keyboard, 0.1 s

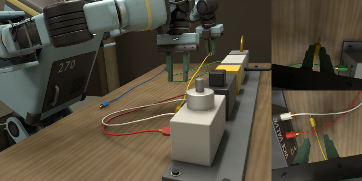R 105 172 707, -7 98 -16, -92 -1 40, 32. L 334 181 1176, 10 98 14, 79 0 -61, 14. Base. Camera 263, -3 27 96, 100 9 0

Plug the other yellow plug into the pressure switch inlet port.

R> d3 f2 w5 e1 L> d6 w11 e1 x14
